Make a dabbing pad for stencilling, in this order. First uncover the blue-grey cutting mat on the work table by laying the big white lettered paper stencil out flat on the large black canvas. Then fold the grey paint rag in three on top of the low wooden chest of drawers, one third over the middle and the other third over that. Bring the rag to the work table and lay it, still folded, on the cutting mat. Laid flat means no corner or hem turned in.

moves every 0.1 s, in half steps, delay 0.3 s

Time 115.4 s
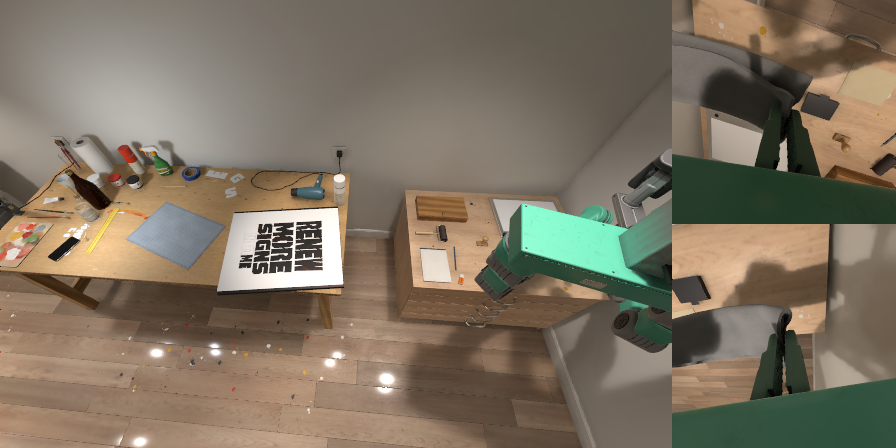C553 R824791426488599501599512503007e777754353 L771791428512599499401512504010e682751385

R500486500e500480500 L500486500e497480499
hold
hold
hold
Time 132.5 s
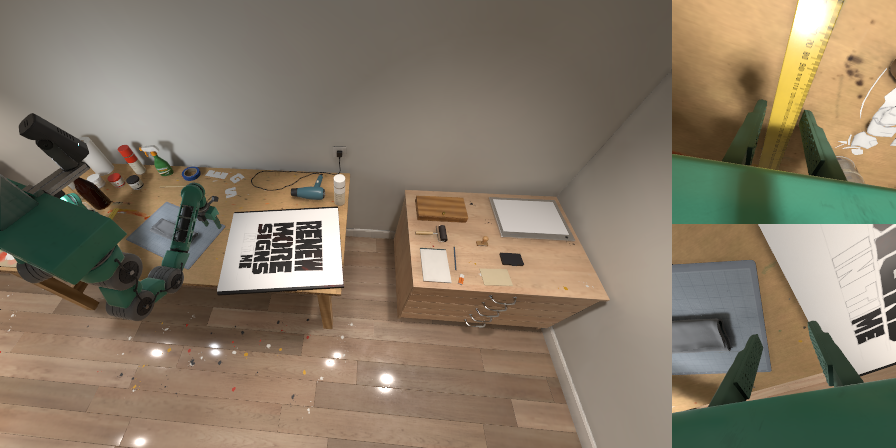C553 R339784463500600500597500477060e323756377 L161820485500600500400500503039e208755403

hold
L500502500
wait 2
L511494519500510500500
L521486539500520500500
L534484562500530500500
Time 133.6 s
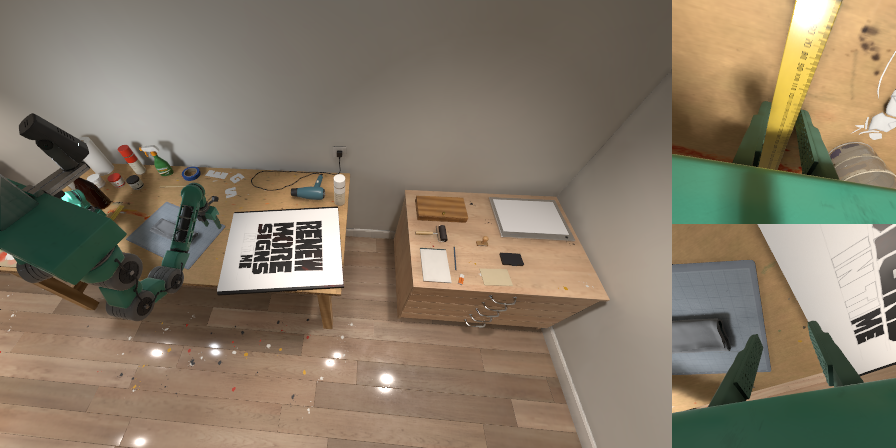C553 R339784463500600500597500477060e323756377 L164818492500600500401500515033e206755407

L544498575502540499500
L546498574502538499500
L548500575502538499500
L549500572500538500500
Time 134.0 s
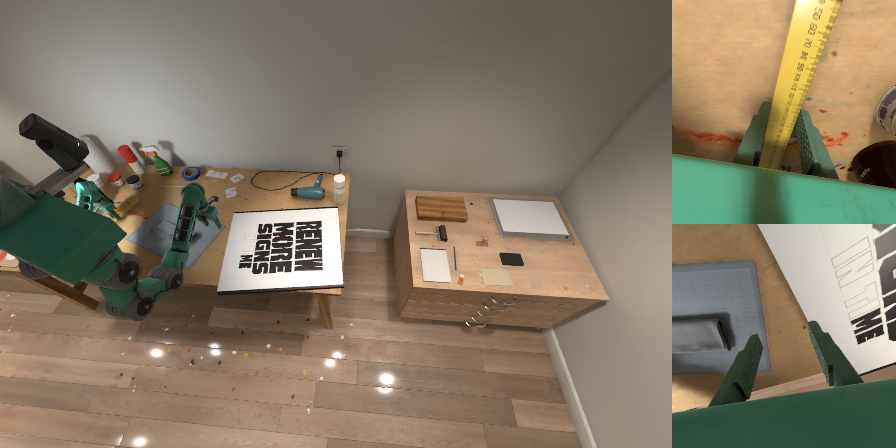C553 R339784463500600500597500477060e323756377 L173818507500600500409500541033e204754418

L553500571500540500500
L558498566502540499500
L561498560502540499500
L565500554502538499500
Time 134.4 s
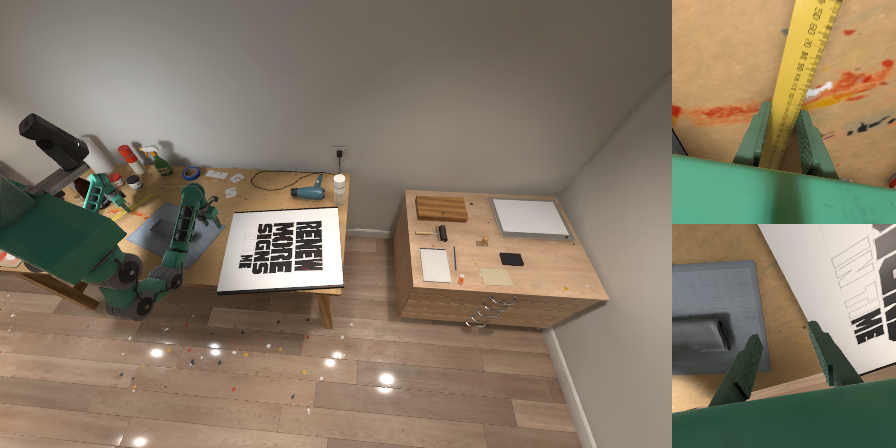C553 R339784463500600500597500477060e323756377 L183818522500600499423500564033e203751430

L569500553502538499500
L571500552502538499500
L572498549500538500500
L573500547500540500500
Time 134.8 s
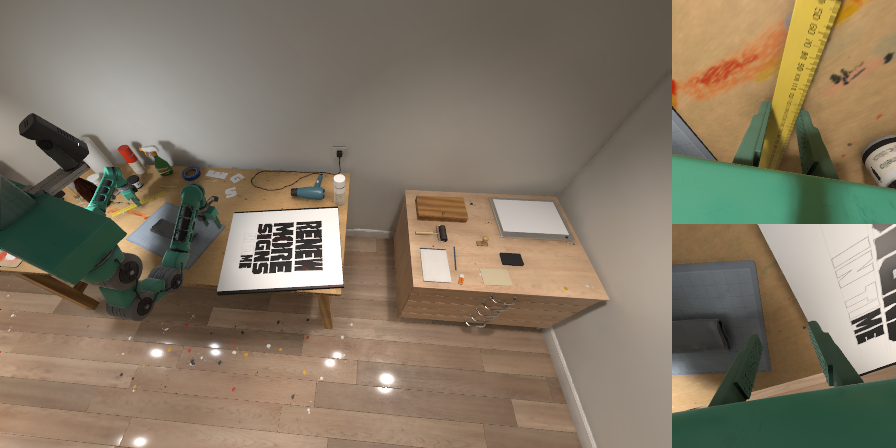C553 R339784463500600500597500477060e323756377 L195818534500600500444500583033e205748440

L577498545502540499500
L580500537502538499500
L583500529502538499500
L583502516500536500500e533478525
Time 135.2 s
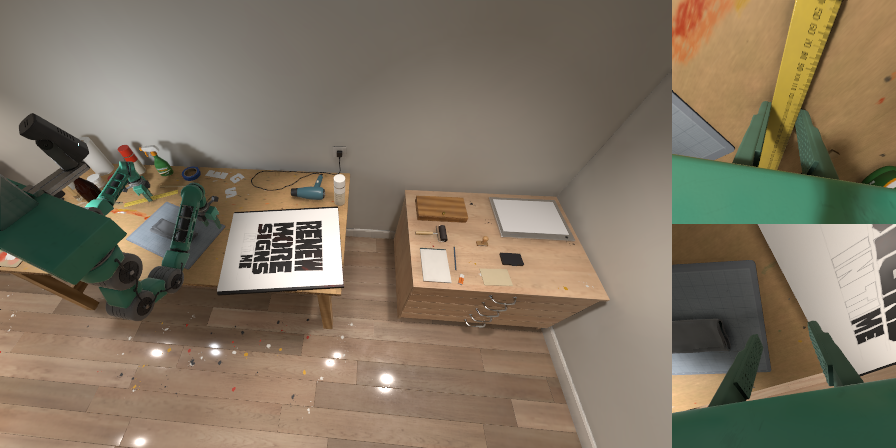C553 R339784463500600500597500477060e323756377 L210818544500600499468501595033e210744450

L583500510500534500500e532480519
L585500504500534500500e535482515
L582502503500532500500e534492513
L571508502500526500500
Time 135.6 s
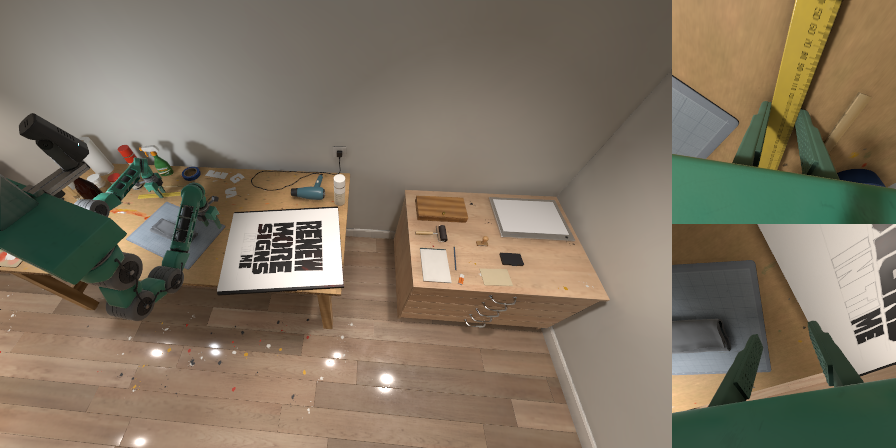C553 R339784463500600500597500477060e323756377 L226818550500600500495500600033e216739457

L551512502499520498510
Re500498500 L527506501501510497505e510506502
L509498500502504499519
L499494498
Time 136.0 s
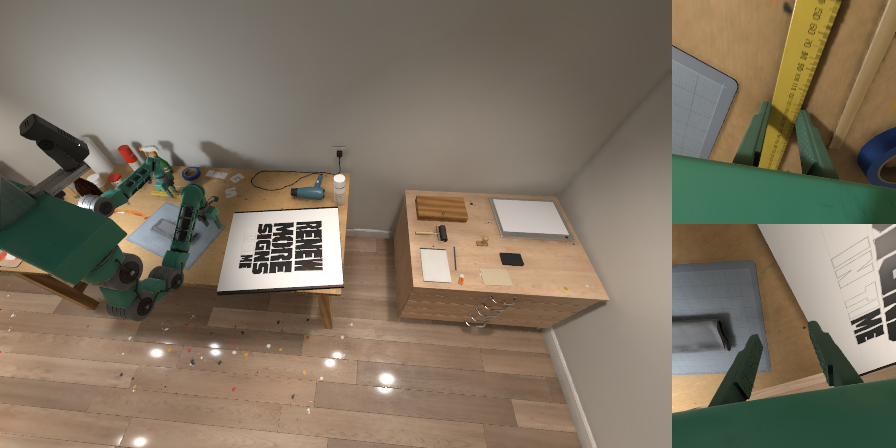C553 R339784463500600500597500477060e323756377 L242819551499600500516500599033e222737460

L499494498
hold
L501498502
hold
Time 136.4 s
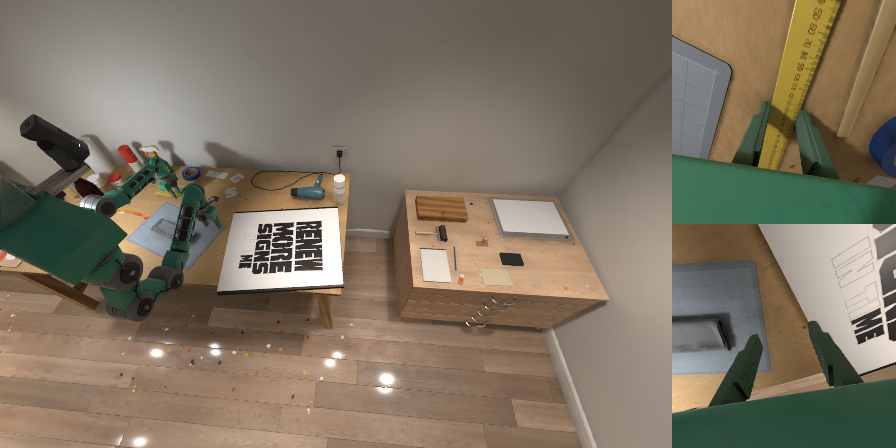C553 R339784463500600500597500477060e323756377 L246820550500600500521500598037e224738460

L500500500
hold
hold
L500468500
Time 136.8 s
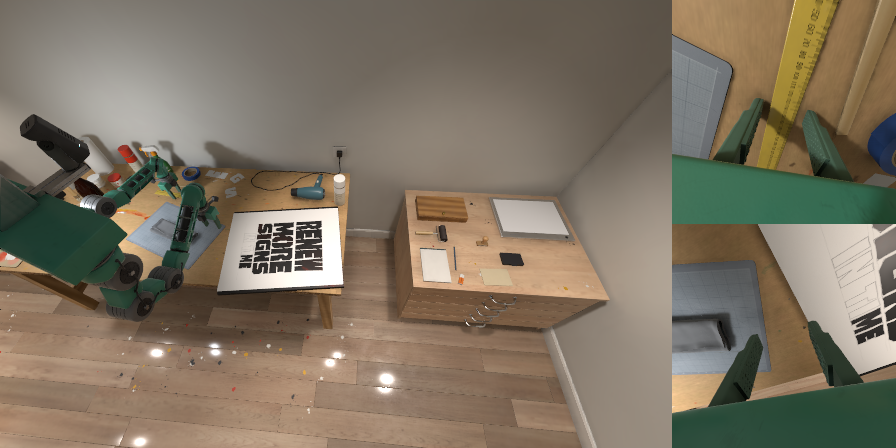C553 R339784463500600500597500477060e323756377 L246819551500600500521500598052e224738460

L499434498500500500503
L493412488
L481418471498500501504
L468428446
L458436429
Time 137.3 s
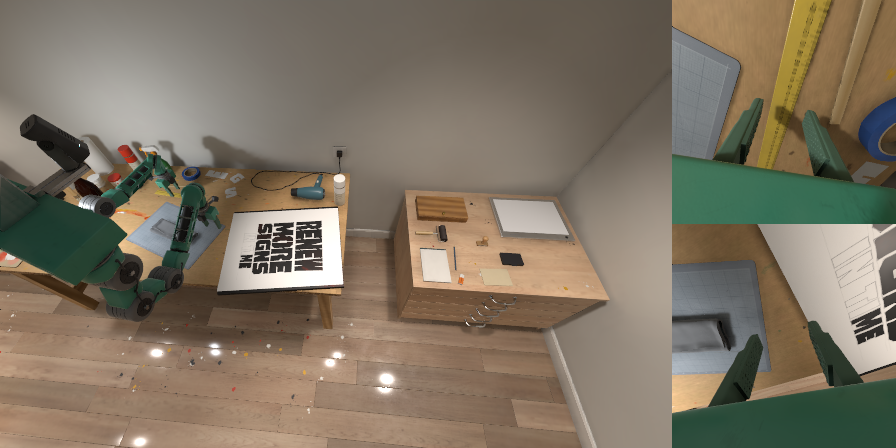C553 R339784463500600500597500477060e323756377 L246811550500600501521499598052e223737459

L450440417
L450442415498500501504
L450440415
L453446422
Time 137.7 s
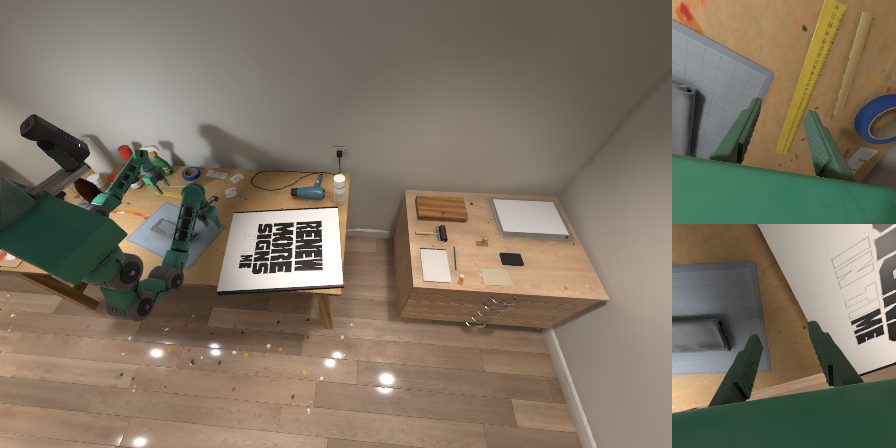C553 R339784463499600500597500477060e323756377 L239796540500600501521499598056e220738449

L469464448
hold
L498498496
hold
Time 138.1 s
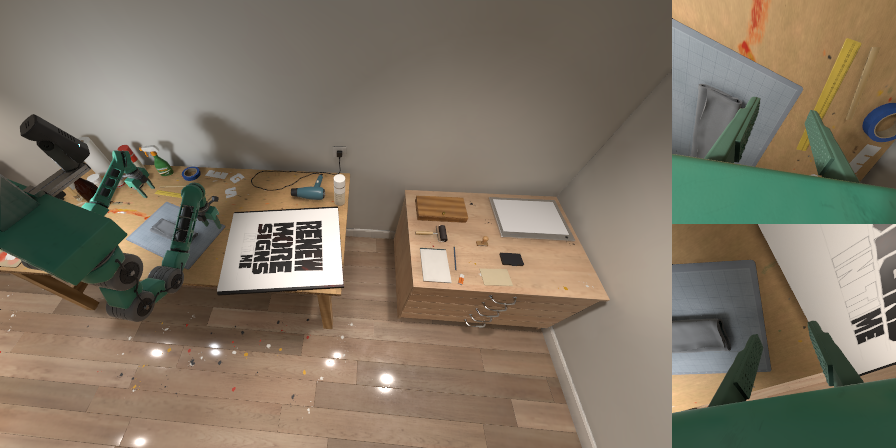C553 R339784463499600500597500477060e323756377 L229785524500600501521499598060e215739433

hold
hold
hold
hold
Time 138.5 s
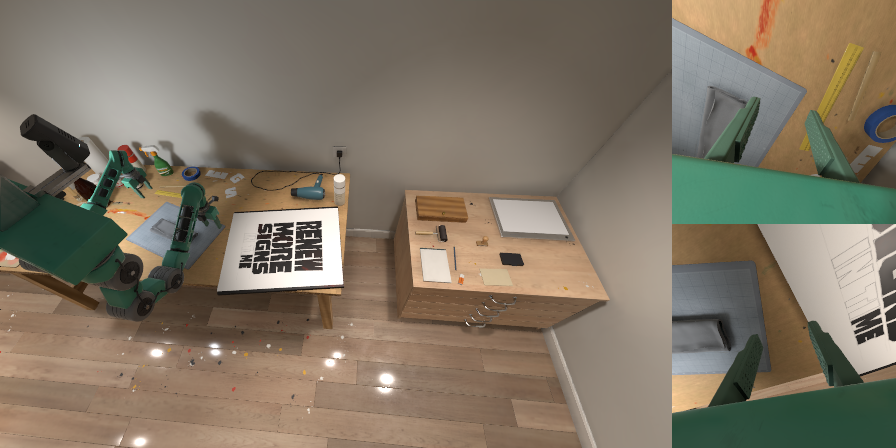C553 R339784463500600500597500477060e323756377 L229784523500600500521500598060e214738431

hold
hold
hold
hold
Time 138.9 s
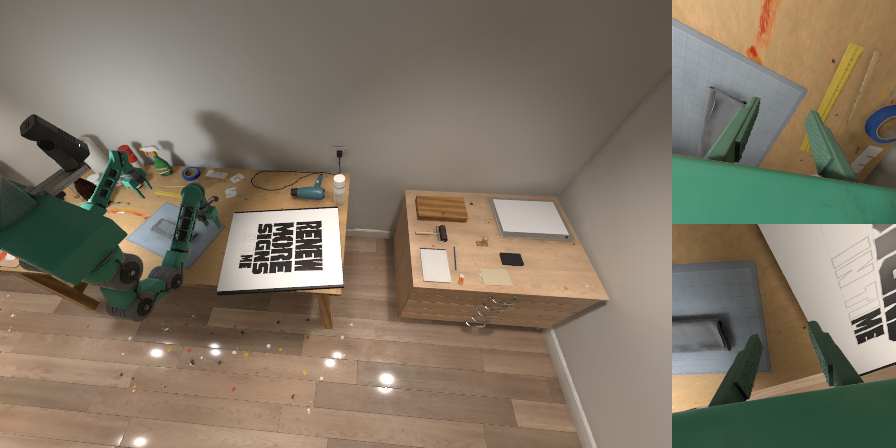C553 R339784463500600500597500477060e323756377 L229784523500600500521500598060e214738431

hold
hold
hold
hold
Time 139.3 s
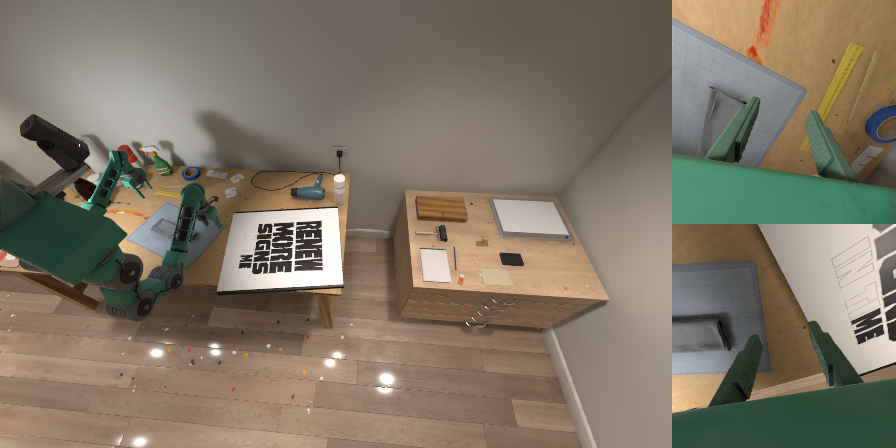C553 R339784463500600500597500477060e323756377 L229784523500600500521500598060e214738431

done
